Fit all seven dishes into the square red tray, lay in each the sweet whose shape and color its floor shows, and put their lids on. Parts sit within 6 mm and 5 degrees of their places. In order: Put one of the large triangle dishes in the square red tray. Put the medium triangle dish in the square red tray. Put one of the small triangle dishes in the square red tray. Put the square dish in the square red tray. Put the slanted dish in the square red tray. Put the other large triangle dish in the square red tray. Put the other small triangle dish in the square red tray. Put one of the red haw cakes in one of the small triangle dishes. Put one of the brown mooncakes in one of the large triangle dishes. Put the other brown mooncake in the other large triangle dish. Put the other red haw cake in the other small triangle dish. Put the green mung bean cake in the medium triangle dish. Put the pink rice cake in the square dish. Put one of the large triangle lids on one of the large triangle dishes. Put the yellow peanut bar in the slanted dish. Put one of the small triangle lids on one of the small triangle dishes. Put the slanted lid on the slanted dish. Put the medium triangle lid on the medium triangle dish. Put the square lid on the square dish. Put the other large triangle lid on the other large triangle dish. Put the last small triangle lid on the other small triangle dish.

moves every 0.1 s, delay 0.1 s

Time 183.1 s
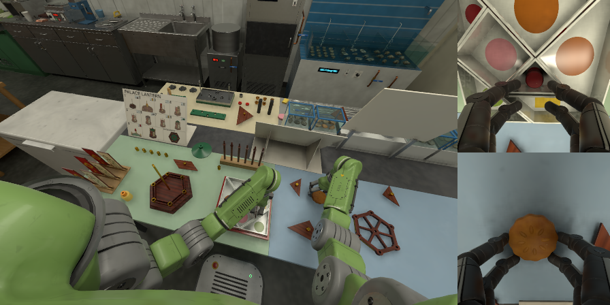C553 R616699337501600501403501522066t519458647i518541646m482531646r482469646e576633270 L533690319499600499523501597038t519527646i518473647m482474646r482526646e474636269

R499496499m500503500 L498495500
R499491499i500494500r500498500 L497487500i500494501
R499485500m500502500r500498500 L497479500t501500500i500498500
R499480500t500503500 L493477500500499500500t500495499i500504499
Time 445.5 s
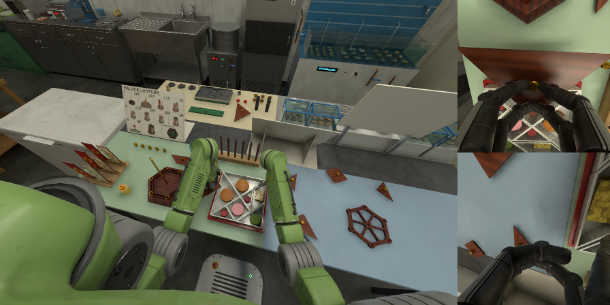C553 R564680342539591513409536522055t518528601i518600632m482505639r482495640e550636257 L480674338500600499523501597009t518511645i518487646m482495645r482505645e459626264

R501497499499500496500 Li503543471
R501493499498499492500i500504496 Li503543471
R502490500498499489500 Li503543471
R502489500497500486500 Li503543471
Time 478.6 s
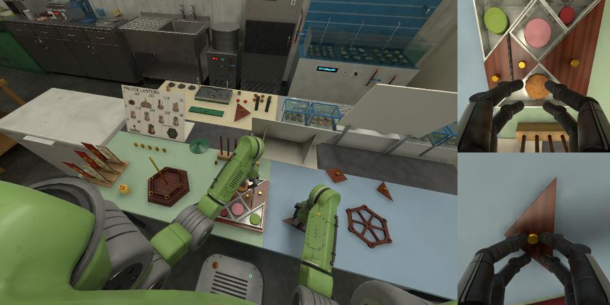C553 R579695301499600501451501413015t519484647i518515646m482512646r482489647e552636231 L514672338502600499404502527030t519523647i518477647m482477646r482523646e471631277

Rm500496500r500505500 L454493506
Rt500499500m500495500r500504500 L453493505
Rm500495500r500503500e500501500 L453493505e485489492
Rt500505499i500493498m500493497r500508497 L453493505e487489493
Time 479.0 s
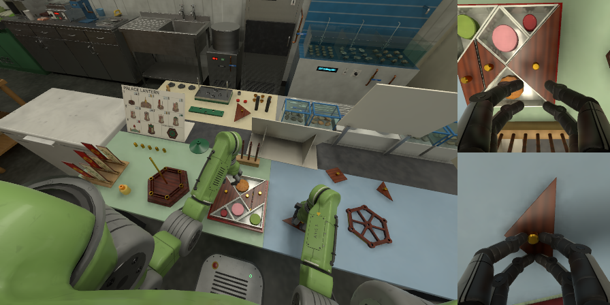C553 R579695301499600501451501413015t519484646i518515646m482508647r482494647e552636231 L495669340502600499404502527030t519523647i518477647m482477646r482523646e464629274

Rt500518492i500475488m500476486r500525485e500503500 L454493505e488490495
Rt500529484i500461475m500463472r500538471 L458494504
Rt500531481i500458470m500460467r500541465 L464495503
Rm500460468r500541467 L473496502
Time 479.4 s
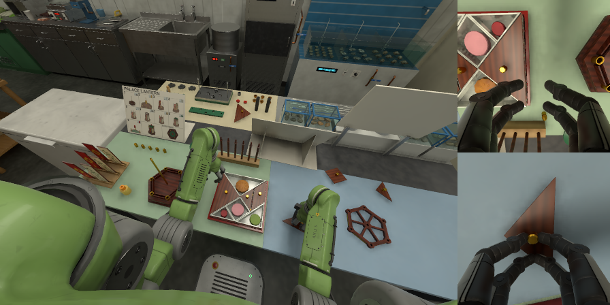C553 R579696301499600501451501413009t519487645i518512646m482505645r482496646e552638231 L477668343502600499404502527030t519523647i518477647m482477646r482523646e460627272

Rm500461469 L482497501
Rt500529483 L491498501
hold
hold
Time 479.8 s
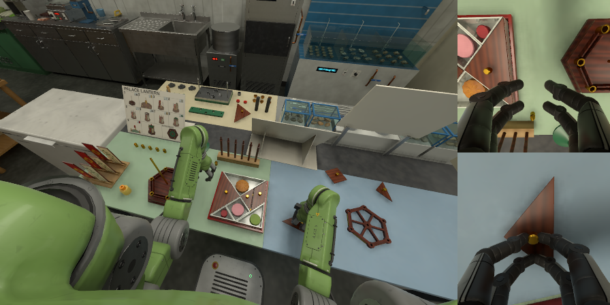C553 R579696301499600501451501413009t519487645i518512645m482505645r482496645e552638231 L470667344501600499404501527030t519523647i518477647m482477646r482523646e459626272

hold
hold
hold
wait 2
R500497499 L501499499
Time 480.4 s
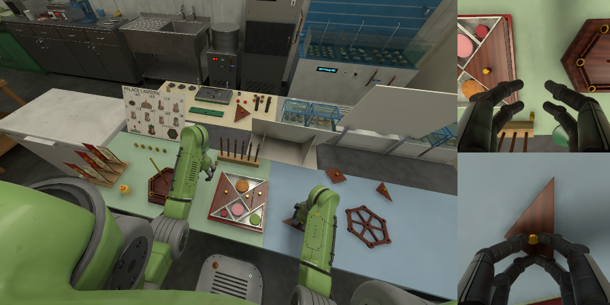C553 R579696301499600501451501413009t519487645i518512645m482505645r482496645e552638231 L470667344501600499404501527030t519523647i518477647m482477646r482523646e459626272

R500493499
R500488499
R500484499 L499500498
R498480500500503500500
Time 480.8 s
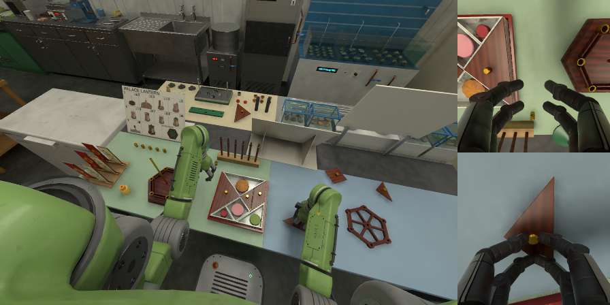C553 R579692301499600502451501413009t519487645i518512645m482505645r482496645e552637231 L471667343501600499404501527030t519523647i518477647m482477646r482523646e459626272

R496478500500506500500
R494478500500511500500
R492479500500516500500
R488478501500518500500
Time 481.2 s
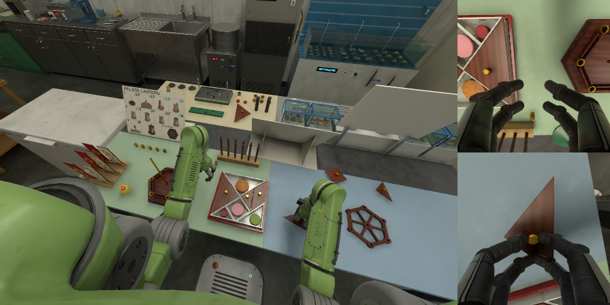C553 R577683302500600502438502422009t519487645i518512645m482505645r482496645e552635231 L471667343501600499404501527030t519523647i518477647m482477646r482523646e459626272

R485478501500518501500
R486484500500519501500
R488491500500519500500
R490497500499518500500
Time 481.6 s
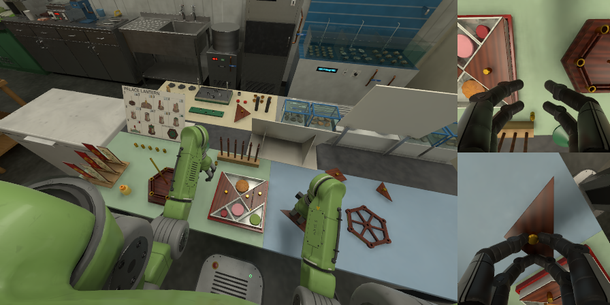C553 R571676303500600502419502441009t519487645i518512645m482505645r482496645e552634231 L471667343501600499404501527030t519523647i518477647m482477646r482523646e459626272

R492498501500518500500
R490499500500518501500
R488500499500518501500
R487499500500518500500 L500499499
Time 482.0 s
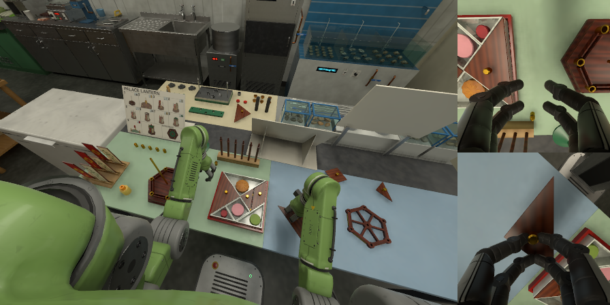C553 R567676304500600502406501465009t519487645i518512645m482505645r482496645e552635230 L471667343501600499404501527030t519523647i518477647m482477646r482523646e459626271

R486499500500519500500
R486499500500519501500
R486500499500518501500
R486499499500518500500
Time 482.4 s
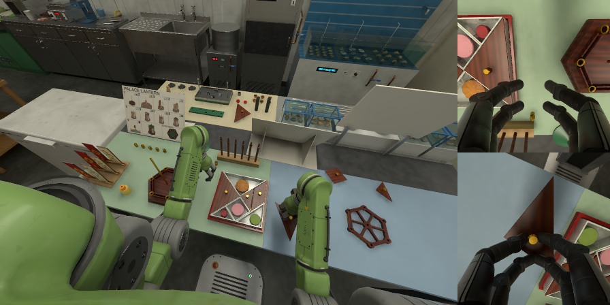C553 R562676305501600502400501491009t519487645i518512645m482505645r482496645e552637230 L471667343501600499404501527030t519523647i518477647m482477646r482523646e459626272

R487499499500518500500
R487499500500518501500e500498499 Le500501500
R487499499500518501500
R486499499500518501500
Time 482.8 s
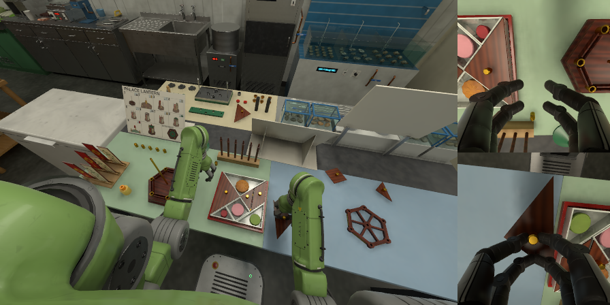C553 R557676305501600501402501518009t519487645i518512645m482505645r482496645e552637230 L471668343501600499404501527030t519523647i518477647m482477646r482523646e459627272

R486499500500518500500
R487499500500519500500
R487500499500519501500
R487500499500518501500
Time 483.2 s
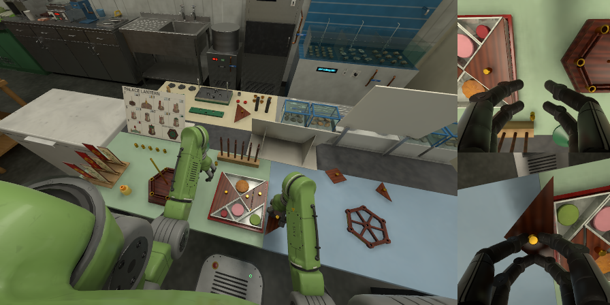C553 R551676306501600501410500544009t519487645i518512645m482505645r482496645e552639230 L471668343501600499404501527030t519523647i518477647m482477646r482523646e459627272

R486499499500518500500
R486498499500518500500
R487498500500518501500
R488499500500518501500
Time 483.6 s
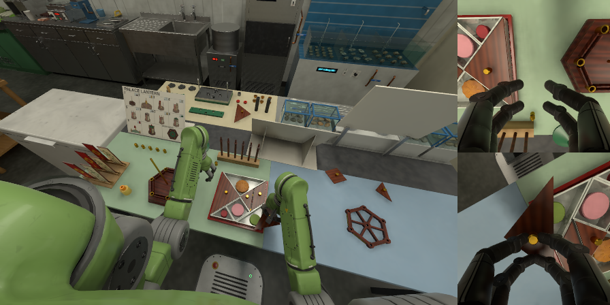C553 R546676306501600501425500566009t519487645i518512645m482505645r482496645e552640231 L471668343501600499404501527030t519523647i518477647m482477646r482523646e459627272

R489499499500518500500
R492499499500518500500
R493500499500518501500
R492501500500513501500
